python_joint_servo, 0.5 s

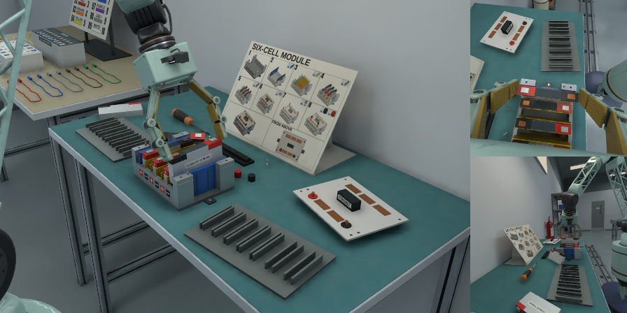R joints 56 25 114 -31 60 144, 232 -564 139, -50 -6 -86, -3 100 -6, 147. Torso joints 10. Camera -680 3 668, 71 -53 -46, -60 -80 0
arm.servo_j([0.970, 0.437, 1.992, -0.547, 1.043, 2.514])
arm.gripper.move(0.147)
torso.move(0.010)

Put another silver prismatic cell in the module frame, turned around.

arm.servo_j([0.969, 0.441, 2.008, -0.555, 1.016, 2.524])
arm.gripper.move(0.130)
